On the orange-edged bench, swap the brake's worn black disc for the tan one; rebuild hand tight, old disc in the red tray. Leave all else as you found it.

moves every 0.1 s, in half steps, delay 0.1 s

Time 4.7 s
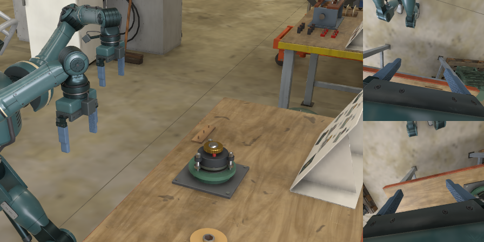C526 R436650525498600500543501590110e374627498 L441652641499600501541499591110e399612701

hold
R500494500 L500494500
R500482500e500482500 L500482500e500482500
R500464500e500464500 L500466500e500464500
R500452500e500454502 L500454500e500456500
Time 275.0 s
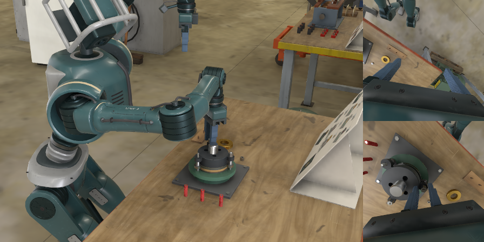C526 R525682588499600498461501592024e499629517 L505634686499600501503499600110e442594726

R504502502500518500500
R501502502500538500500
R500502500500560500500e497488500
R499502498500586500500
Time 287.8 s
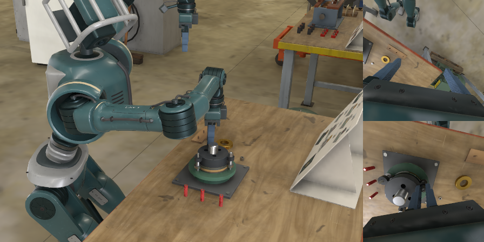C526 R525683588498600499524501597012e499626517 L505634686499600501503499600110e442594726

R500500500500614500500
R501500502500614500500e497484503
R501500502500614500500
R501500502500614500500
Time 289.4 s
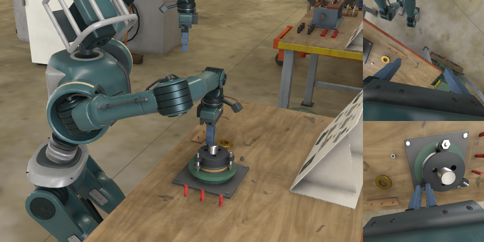C526 R525683587502600500459501409013e496614520 L505634686499600501503499600110e442594726

hold
hold
R498500501500534500500
R498500501500568500500e495480510
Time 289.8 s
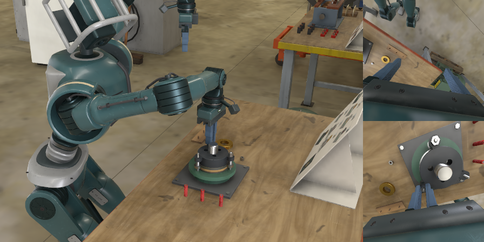C526 R525683587502600500447501415013e496613520 L505634686499600501503499600110e442594726

R498500501500580500500
R500500500500576500500
R502500499500548500500
hold
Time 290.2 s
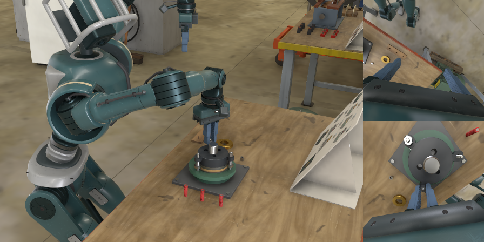C526 R525683588502600499413501451014e495609521 L505634686499600501503499600110e442594726

hold
hold
R500500500500500500514
R500500500500500500510
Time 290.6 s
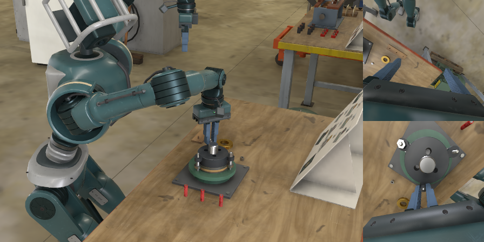C526 R525683587502600499409501458016e494609521 L505634686499600501503499600110e442594726

hold
hold
R500488500
R500470500500498500500
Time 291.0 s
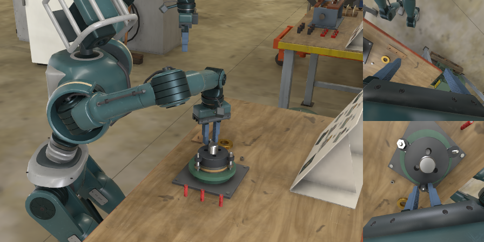C526 R525682587502600499409501458024e494609521 L505634686499600501503499600110e442594726

R504466502500478500500
R508478503500444500500
R515490505500418500500
R525500507500404500500
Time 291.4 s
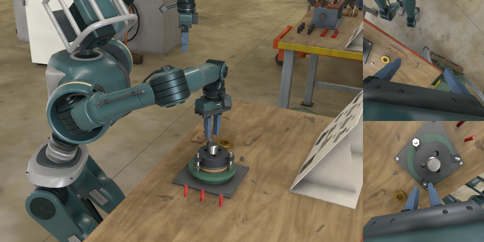C526 R527677588502600500431501427024e495610521 L505634686499600501503499600110e442594726

R535510512500398500500
R543520518500396500500
R550526520500396500500e523530533
R553530517499396498500
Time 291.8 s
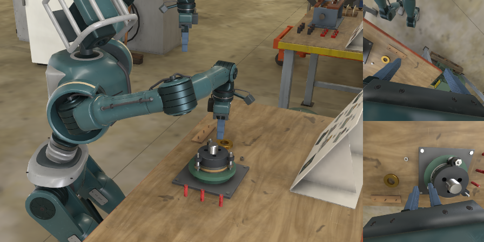C526 R535679591501600501493501400024e499615524 L505634686499600501503499600110e442594726

R553534517500396497500
R553538520502396499500
R548538519500398500500
R543536515500398500500
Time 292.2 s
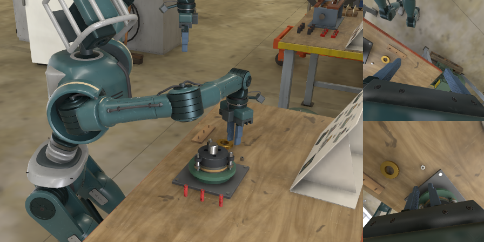C526 R546687595500600502565502424024e504624533 L505634686499600501503499600110e442594726

R536534511502404499500
R525534507502416499500
R515530505502430499500
R508522503502442499500
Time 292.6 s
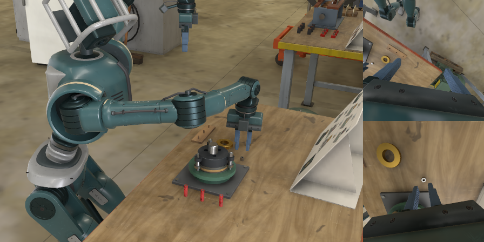C526 R554696598498600502599502488024e507633539 L505634686499600501503499600110e442594726

R504518502500458500500
R502518499499476498500
R500512500499490498500
R500506500
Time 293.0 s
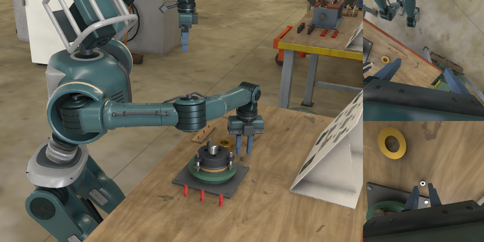C526 R554699598499600501600501510024e507635540 L505634686499600501503499600110e442594726

R500502500
hold
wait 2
R500514506
R501526510
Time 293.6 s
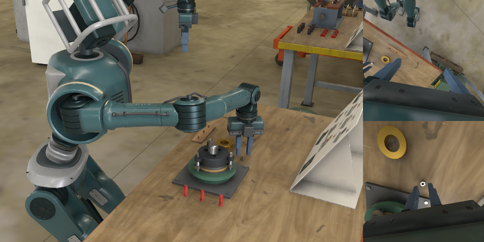C526 R554699598499600501600501510024e507635540 L505634686499600501503499600110e442594726

R499528508
R500520503
R500510500
hold
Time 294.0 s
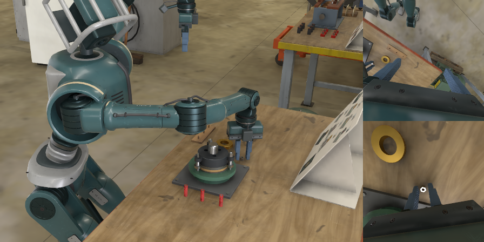C526 R554705599499600501600501510024e507638542 L505634686499600501503499600110e442594726

hold
R500500500500500500476
hold
hold
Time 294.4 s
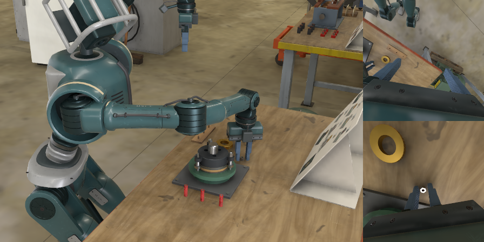C526 R554705600499600501600501510014e507638541 L505634686499600501503499600110e442594726

hold
hold
hold
R499494498
R500482497
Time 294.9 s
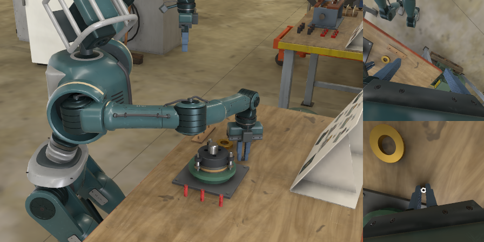C526 R554705599499600501600501510012e507638541 L505634686499600501503499600110e442594726

R500474500
R498476501
R498484501
hold
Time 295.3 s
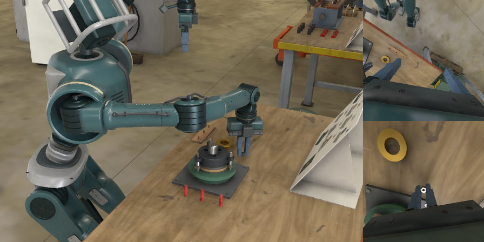C526 R554700599499600501600501510012e507636541 L505634686499600501503499600110e442594726

hold
hold
R497480497501478502500
R492458494501452502500
R481438482502432499500e491464468
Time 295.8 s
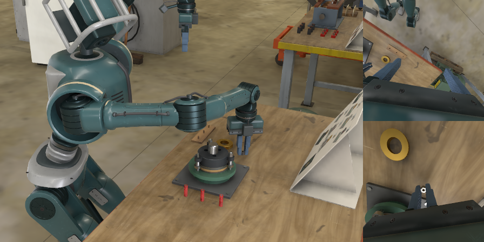C526 R554698599498600502599502516012e507635541 L505634686499600501503499600110e442594726

R468428467500416500500e485458452
R451428450500408500500
R436434439500404500500
R426442434498404501500
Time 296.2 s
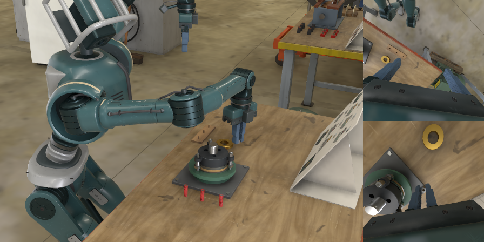C526 R546683593498600501572500570012e504627530 L505634686499600501503499600110e442594726

R421452434498406501500
R421464431498404501500
R425476427498400501500e451502420
R432492435498400501500e453508432
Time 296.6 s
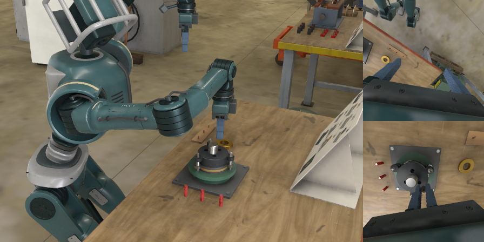C526 R527672576499600499497501600012e492624506 L505634686499600501503499600110e442594726

R441504448500406503500e460514445
R457512463500418503500
R472518477498430501500
R484520488498446501500
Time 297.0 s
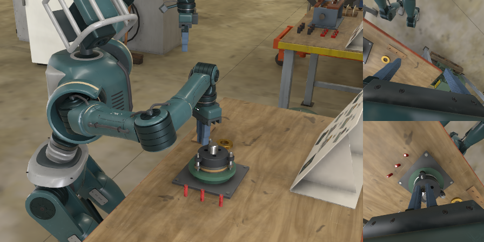C526 R517672566499600499441501580012e486627498 L505634686499600501503499600110e442594726

R493518495500460500500
R497516497500478500500
R499514498500492500500
R500508500
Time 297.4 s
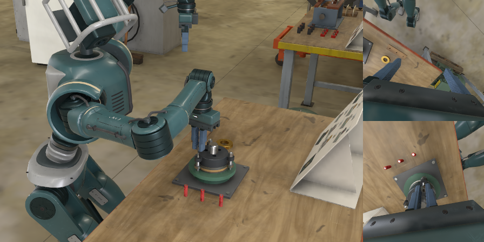C526 R514677564500600498418501558012e484630496 L505634686499600501503499600110e442594726

R500502500500498500500
hold
hold
hold
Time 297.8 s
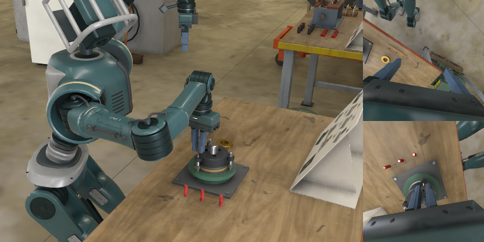C526 R514677564500600498417501556012e484630496 L505634686499600501503499600110e442594726

R500504500500496500500
R498506501500492500500
R498508501
R500506500
R500504500
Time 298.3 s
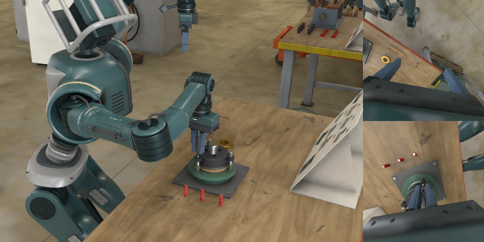C526 R514679564500600498415501553012e484631496 L505634686499600501503499600110e442594726

R497504500
R499504498
R500504497
R499506498
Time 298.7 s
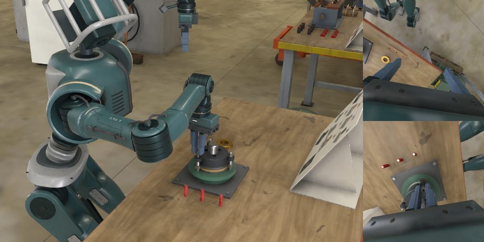C526 R514679564500600498416501553012e484632495 L505634686499600501503499600110e442594726

R500508500
hold
hold
hold
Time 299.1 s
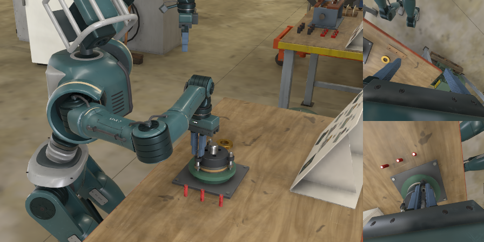C526 R514680564500600498416501554012e484632496 L505634686499600501503499600110e442594726

R500506500
R500512500500506500500
R500510500500546500500e499498498
R500504500500588500500e498490501
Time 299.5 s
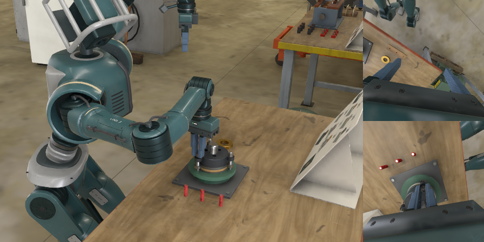C526 R514682565500600498419501559013e485633496 L505634686499600501503499600110e442594726

R500504500498608501500
R498504501498612501500
R497506500500612500500e497490500
R497506500500612500500
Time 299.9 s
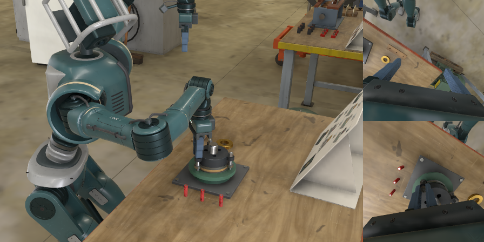C526 R514682565498600499486501599012e484631496 L505634686499600501503499600110e442594726

R500506500500612500500
R500506500501612502500
R500506500501612502500e498490501
R501506502498612501500
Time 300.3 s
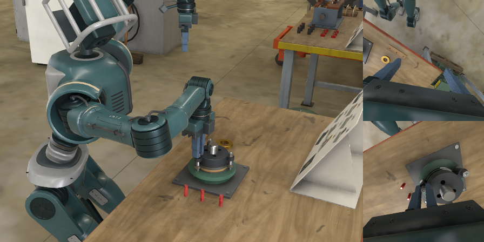C526 R515682565498600501565501576012e484629496 L505634686499600501503499600110e442594726

R500504500498612501500
R500504500500612500500
R500504500500612500500e497490500
R501506502500612500500
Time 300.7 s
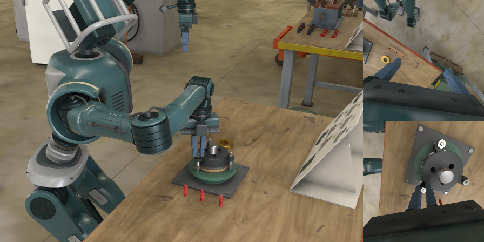C526 R515682565499600502600501491012e484626497 L505634686499600501503499600110e442594726

R501506502500612500500
R500506500500610500500e497488500
R500506500500612500500
R500506500500612500500
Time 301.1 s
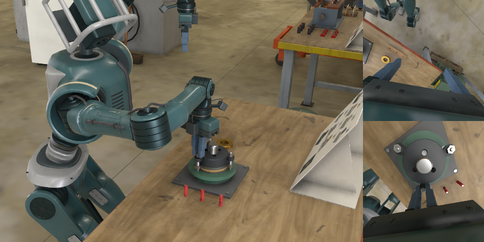C526 R515682565501600502568501427012e484624497 L505634686499600501503499600110e442594726

R500506500500612500500
R500506500500612500500e495488497
R499506498500612500500
R499506498500610500500
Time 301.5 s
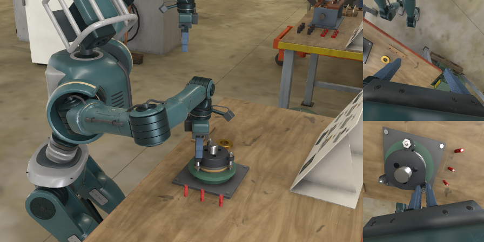C526 R515682564502600501479501402012e483621497 L505634686499600501503499600110e442594726

R499506498500610500500e496486501
R499506498500612500500
R498506501500612500500
R498506501500612500500
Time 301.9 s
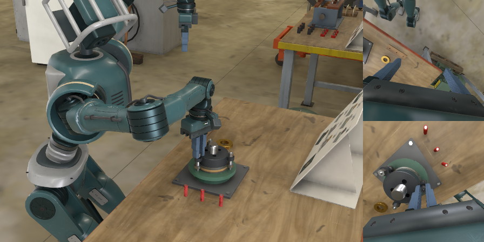C526 R515682564502600499419501441012e482619497 L505634686499600501503499600110e442594726

R498504501501612502500e495482504
R497504500501604502500
R499504498500564500500
R500504500500524500500
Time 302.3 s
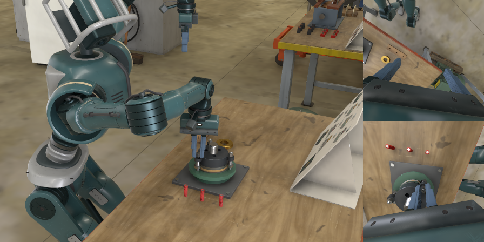C526 R514682564501600498401501514012e481616498 L505634686499600501503499600110e442594726

hold
hold
R500504500500492500514
R501504502500482500512
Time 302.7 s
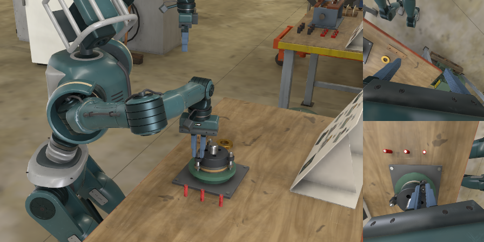C526 R514682564501600498401501517016e481616498 L505634686499600501503499600110e442594726

R501502502500464500500
R501500502500442500500
R500500500500416500500
R500500500500394500500
